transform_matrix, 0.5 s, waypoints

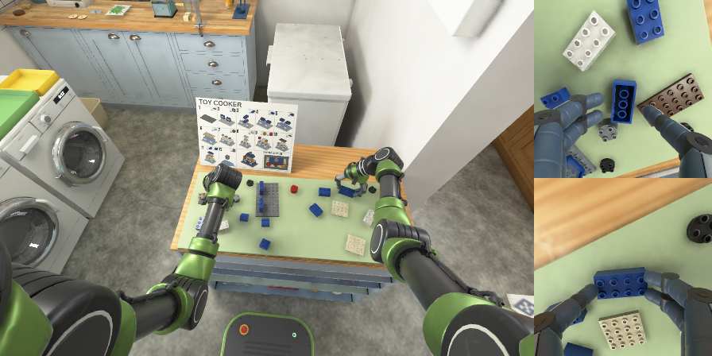R 661 -283 42, 0 0 -100, -32 -95 0, 54, tips 0 -38 145, 12 33 146, -12 33 147. L 542 227 67, 0 -1 -100, 50 87 0, 46, tips 0 32 146, 12 -31 146, -12 -31 147. Base. Camera 103 6 902, 56 5 -83, 9 -100 0
right matrix: 0.948 -0.319 0.004 0.661 -0.319 -0.948 -0.005 -0.283 0.005 0.003 -1.000 0.042; gripper: 0.054; thumb: 0.000 -0.038 0.145; index: 0.012 0.033 0.146; middle: -0.012 0.033 0.147
left matrix: -0.868 0.496 0.002 0.542 0.496 0.868 -0.005 0.227 -0.004 -0.003 -1.000 0.067; gripper: 0.046; thumb: 0.000 0.032 0.146; index: 0.012 -0.031 0.146; middle: -0.012 -0.031 0.147
base: 0.000 0.000 0.000

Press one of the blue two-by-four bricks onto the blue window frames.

right matrix: 0.949 -0.314 0.007 0.660 -0.314 -0.949 0.002 -0.283 0.007 -0.004 -1.000 0.040; gripper: 0.046; index: 0.012 0.027 0.146; middle: -0.012 0.025 0.146
left matrix: -0.870 0.493 -0.003 0.542 0.493 0.870 -0.004 0.228 0.001 -0.005 -1.000 0.067
